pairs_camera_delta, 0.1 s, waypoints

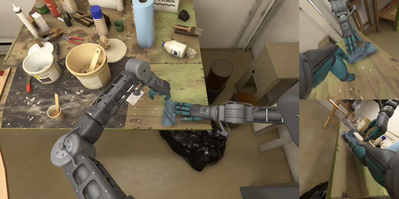R 206 91 869, -13 31 94, -93 -36 0, 30, tips 55 104 74, 26 144 96, 4 155 100, -17 143 99. L 44 -7 830, -8 43 90, -100 -8 -5, 29, tips 15 -16 124, 15 -77 125, 7 -44 75, -10 -40 66. Base. Camera 1587, -4 -46 -89

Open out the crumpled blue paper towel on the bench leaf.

R: position x=+9 y=+11 z=+12 rotation rx=-2.0 ry=+4.1 rz=-1.5 grip=-15 thumb thumb_x=+0 thumb_y=+0 thumb_z=+0 index index_x=+2 index_y=-13 index_z=+12 middle middle_x=+1 middle_y=-19 middle_z=+17 ring ring_x=+0 ring_y=-4 ring_z=+5 | L: position x=-1 y=+6 z=-31 rotation rx=-0.3 ry=+0.1 rz=+0.0 thumb thumb_x=+0 thumb_y=+0 thumb_z=+0 index index_x=+0 index_y=+0 index_z=+0 middle middle_x=+0 middle_y=+0 middle_z=-1 ring ring_x=+0 ring_y=+0 ring_z=-1 | base forward=+0 left=+0 turn_left=+0.0
